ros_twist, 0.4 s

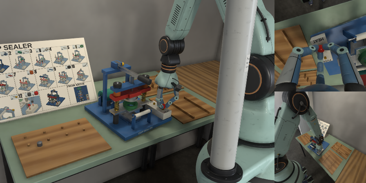R 347 -34 74, 0 0 -100, 71 70 0, 12, tips 0 -13 145, 15 7 145, -12 7 145. Base. Camera -325 650 571, 71 -57 -43, -60 -80 7

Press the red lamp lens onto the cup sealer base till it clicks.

twist: {linear: {x: 0.000, y: 0.000, z: -0.015}, angular: {x: 0.00, y: 0.00, z: 0.00}}
gripper: {position: 0.016}
thumb: {thumb_x: 0.000, thumb_y: 0.000, thumb_z: 0.000}
index: {index_x: 0.000, index_y: 0.000, index_z: 0.000}
middle: {middle_x: 0.000, middle_y: 0.000, middle_z: 0.000}
cmd_vel: {linear: {x: 0.000, y: 0.000}, angular: {z: 0.000}}
